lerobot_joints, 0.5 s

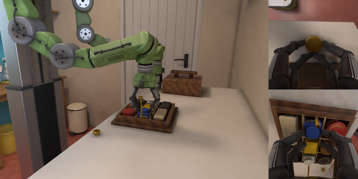R joints -15 8 38 59 137 133 -44, 535 -50 65, -2 10 -99, -98 -20 0, 38, tips 19 -28 146, 18 27 147, -18 27 146, -18 -27 146. L joints 37 1 44 52 139 120 12, 447 471 15, 0 0 -100, 1 100 0, 40, tips 18 28 146, 18 -27 146, -18 -7 147, -18 6 147. Torso joints 841. Base. Camera 763 -740 333, -36 90 -26, 93 37 0
{"right_j1.pos": -14.8, "right_j2.pos": 8.4, "right_j3.pos": 37.8, "right_j4.pos": 59.0, "right_j5.pos": 137.5, "right_j6.pos": 132.6, "right_j7.pos": -43.9, "right_grip.pos": 30, "right_thumb_x.pos": 18.5, "right_thumb_y.pos": -27.6, "right_thumb_z.pos": 146.3, "right_index_x.pos": 18.4, "right_index_y.pos": 26.7, "right_index_z.pos": 146.6, "right_middle_x.pos": -18.4, "right_middle_y.pos": 27.2, "right_middle_z.pos": 146.4, "right_ring_x.pos": -18.4, "right_ring_y.pos": -26.9, "right_ring_z.pos": 146.4, "left_j1.pos": 36.8, "left_j2.pos": 1.3, "left_j3.pos": 43.6, "left_j4.pos": 52.3, "left_j5.pos": 139.2, "left_j6.pos": 120.0, "left_j7.pos": 11.8, "left_grip.pos": 31, "left_thumb_x.pos": 18.2, "left_thumb_y.pos": 28.4, "left_thumb_z.pos": 146.0, "left_index_x.pos": 18.4, "left_index_y.pos": -27.1, "left_index_z.pos": 146.5, "left_middle_x.pos": -18.4, "left_middle_y.pos": -7.2, "left_middle_z.pos": 146.9, "left_ring_x.pos": -18.4, "left_ring_y.pos": 6.0, "left_ring_z.pos": 147.0, "t1.pos": 840.9, "forward.pos": 0.0, "left.pos": 0.0, "turn_left.pos": 0.0}

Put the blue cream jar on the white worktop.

{"right_j1.pos": -14.8, "right_j2.pos": 8.4, "right_j3.pos": 37.8, "right_j4.pos": 59.0, "right_j5.pos": 137.5, "right_j6.pos": 132.5, "right_j7.pos": -43.9, "right_grip.pos": 24, "right_thumb_x.pos": 18.5, "right_thumb_y.pos": -25.7, "right_thumb_z.pos": 146.5, "right_index_x.pos": 18.4, "right_index_y.pos": 23.0, "right_index_z.pos": 146.8, "right_middle_x.pos": -18.4, "right_middle_y.pos": 19.6, "right_middle_z.pos": 146.3, "right_ring_x.pos": -18.4, "right_ring_y.pos": -19.0, "right_ring_z.pos": 146.4, "left_j1.pos": 36.6, "left_j2.pos": -1.5, "left_j3.pos": 53.6, "left_j4.pos": 52.9, "left_j5.pos": 131.4, "left_j6.pos": 132.5, "left_j7.pos": 4.3, "left_grip.pos": 53, "left_thumb_x.pos": 18.2, "left_thumb_y.pos": 43.8, "left_thumb_z.pos": 146.0, "left_index_x.pos": 18.4, "left_index_y.pos": -42.8, "left_index_z.pos": 145.9, "left_middle_x.pos": -18.4, "left_middle_y.pos": -32.8, "left_middle_z.pos": 146.3, "left_ring_x.pos": -18.4, "left_ring_y.pos": 32.0, "left_ring_z.pos": 146.4, "t1.pos": 840.8, "forward.pos": -0.1, "left.pos": 0.0, "turn_left.pos": 0.0}
